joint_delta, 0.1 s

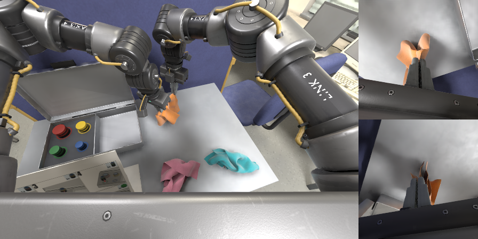R joints 104 -12 -118 56 -71 31 9, 589 23 146, -5 2 -100, -48 -87 0, 2. L joints 105 16 -106 117 -69 -5 162, 481 81 146, 20 -11 -97, 48 88 0, 2. Torso joints 717. Base. Head 0 56. Camera 121 0 601, 56 0 -83, 0 -100 0

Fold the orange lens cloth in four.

R500500500500500500500499 L500500500500500501499498 B500500500
